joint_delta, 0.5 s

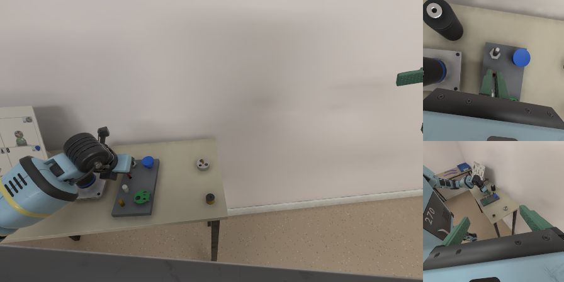R joints 62 87 -34 116 -35 62 -52, 365 -284 434, 24 88 -41, 97 -24 4, 110. L joints 31 48 -32 114 -143 84 41, 456 314 69, 41 2 -91, 4 -100 0, 7. Torso joints 514. Base. Head 4 46. Camera 96 6 600, 69 5 -72, 7 -100 0

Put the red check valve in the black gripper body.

L521582589536597572531493 B500500500
